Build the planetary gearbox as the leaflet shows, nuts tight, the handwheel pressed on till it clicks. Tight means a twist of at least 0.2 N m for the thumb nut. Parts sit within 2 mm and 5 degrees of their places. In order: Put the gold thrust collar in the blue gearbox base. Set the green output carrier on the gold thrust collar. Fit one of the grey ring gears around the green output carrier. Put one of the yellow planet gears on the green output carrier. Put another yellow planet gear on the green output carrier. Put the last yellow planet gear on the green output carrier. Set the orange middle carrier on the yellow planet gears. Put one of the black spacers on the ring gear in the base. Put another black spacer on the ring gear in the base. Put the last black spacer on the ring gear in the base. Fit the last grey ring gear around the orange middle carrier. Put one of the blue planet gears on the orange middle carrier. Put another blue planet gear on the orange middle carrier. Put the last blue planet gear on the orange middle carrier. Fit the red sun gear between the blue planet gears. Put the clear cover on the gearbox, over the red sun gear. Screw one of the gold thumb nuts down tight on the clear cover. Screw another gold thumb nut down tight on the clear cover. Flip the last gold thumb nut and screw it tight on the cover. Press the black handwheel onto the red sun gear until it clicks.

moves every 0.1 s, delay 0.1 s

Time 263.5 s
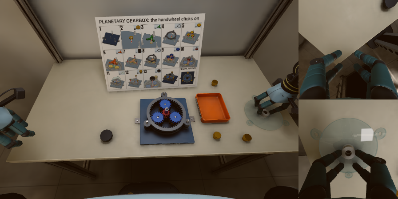C556 R621625327500600500400500501028t519478632i519523632m481518631r481482631e627549254 L408596290500600500577500436028t519522631i519477631m481478631r481521631e375555222 E499556

R500500499t500513495i500480492m500486494r500514494
R500498499t500515495i500478492m500487495r500512495
R500492499m500493497
R497483498500499500500
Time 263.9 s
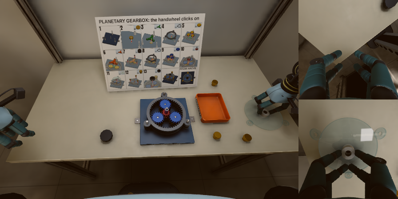C556 R621625327500600500400500501026t519479631i519521631m481507626r481494626e627549254 L408596290500600500577500436028t519522631i519477631m481478631r481521631e375555222 E499556

R485470497500493500500r500504499
R470459495500486500500
R451456493500473500500
R436459491500461500500
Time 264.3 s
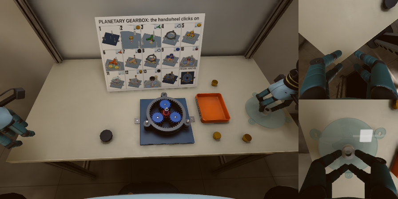C556 R617618326500600500400500495026t519479631i519521631m481506626r481494626e627548252 L408596290500600500577500436028t519522631i519477631m481478631r481521631e375555221 E499556

R426466489500452500500
R421471488500448500500e495495519
R419475488500447500500e493494527 Le499496499
R418478487499447500500 Le500500500
